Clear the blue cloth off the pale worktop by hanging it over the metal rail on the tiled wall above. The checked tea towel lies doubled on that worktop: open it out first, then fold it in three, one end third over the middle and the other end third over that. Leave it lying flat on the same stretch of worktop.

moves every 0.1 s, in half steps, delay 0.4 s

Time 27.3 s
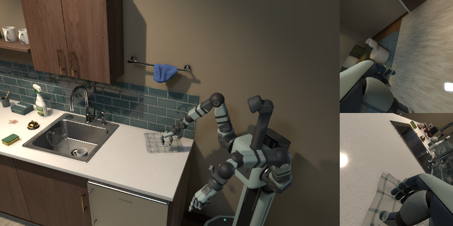C530 R512780617500600500402500519034t513516604i517562605m503563605r489563602e583679600 L545730440501600500588499548061t513511603i513411604m506463562r492467556e635685474

hold
R503498499
hold
hold
hold
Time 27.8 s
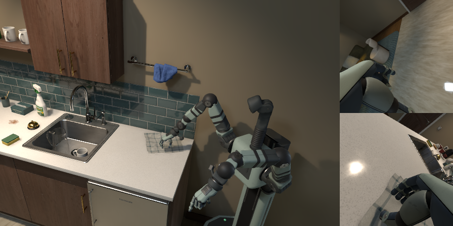C530 R511788619499600500400499493034t513516604i517562605m503563605r489563602e575684607 L544730440501600500588499548061t513511603i513411604m506463562r492467556e635685474

R501500498
hold
hold
hold
R503506497
R504522495501504498500
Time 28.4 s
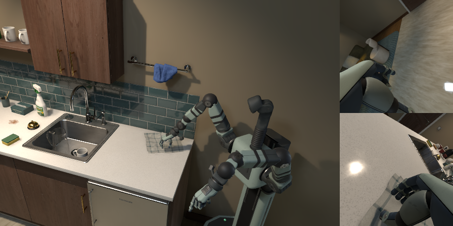C530 R511788619499600500400499493034t513516604i517562605m503563605r489563602e574684607 L545730440501600500588499548061t513511603i513411604m506463562r492467556e635685474

R506532496501506498500
R505530498
R502524501
R502518501
R504512500
R504508500
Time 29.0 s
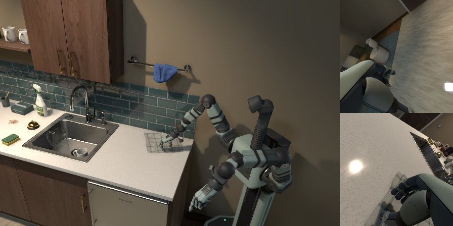C530 R511792618500600500400500495034t513516604i517562605m503563605r489563602e571686606 L545730440501600500588499548061t513511603i513411604m506463562r492467556e635685474

hold
Rm500500501
R502506501t500500501
hold
hold
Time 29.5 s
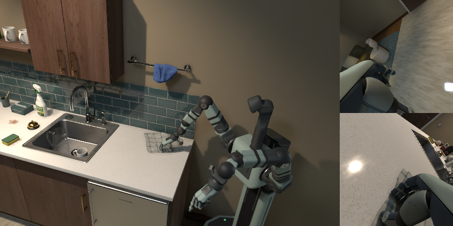C530 R511796618500600500400500496034t513516604i517563605m503563605r489563602e568689607 L545730440501600500588499548061t513511603i513411604m506463562r492467556e635685475

hold
Rt501500500
Rt501504500i500497500m500496500r500497500
Rt500506500i500496500m500495500r500495500
Ri500496500m500495500
Rt500506500i500496500m500495500r500495500
Rt501507499i500496500m500495500r500495500
Rt501507499i500496500m500495500
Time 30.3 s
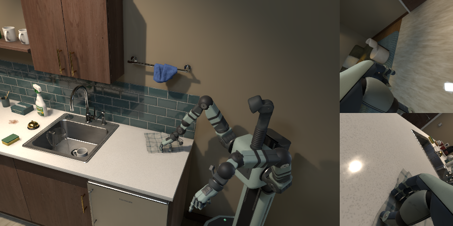C530 R511796618500600500400500496032t512516605i517561605m503561605r489562602e568689607 L545730440501600500588499548061t513511603i513411604m506463562r492467556e635685474

Rt501502499i500496500m500495500r500495500
Ri500496500m500495500r500495500
Ri500496500m500495500
Ri500496500m500495500r500495500
Ri500496500m500495500r500495500
